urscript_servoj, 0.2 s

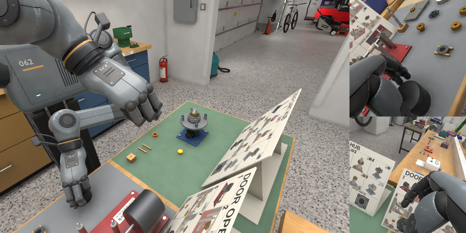R joints 107 62 -87 90 -82 54 -124, 601 -1 343, -3 34 -94, 100 9 0, 9, tips 17 28 124, 25 64 125, 6 44 75, -13 40 66. L joints 38 16 -74 115 8 -87 65, 401 -141 40, 0 0 -100, -90 44 0, 76, tips 17 0 124, 28 -93 125, 6 -93 124, -13 -40 67. Torso joints 684. Camera 843 -201 554, -52 64 -57, 78 63 0
servoj([1.8723, 1.0840, -1.5179, 1.5758, -1.4293, 0.9378, -2.1653]) # right
rq_move(230) # right
set_thumb([0.017, 0.028, 0.124]) # right
set_index([0.025, 0.064, 0.125]) # right
set_middle([0.006, 0.044, 0.075]) # right
set_ring([-0.013, 0.040, 0.066]) # right
servoj([0.6712, 0.2856, -1.2938, 1.9996, 0.1358, -1.5175, 1.1405]) # left
rq_move(53) # left
set_thumb([0.017, 0.000, 0.124]) # left
set_index([0.028, -0.093, 0.125]) # left
set_middle([0.006, -0.093, 0.124]) # left
set_ring([-0.013, -0.040, 0.067]) # left
set_torso([0.684])

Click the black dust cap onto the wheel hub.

rq_move(231) # right
set_thumb([0.017, 0.027, 0.124]) # right
set_index([0.026, 0.065, 0.125]) # right
set_middle([0.006, 0.044, 0.074]) # right
servoj([0.6676, 0.2867, -1.2969, 1.9936, 0.1321, -1.5088, 1.1411]) # left
rq_move(52) # left
set_thumb([0.017, 0.000, 0.123]) # left
set_index([0.028, -0.094, 0.125]) # left
set_middle([0.006, -0.094, 0.124]) # left
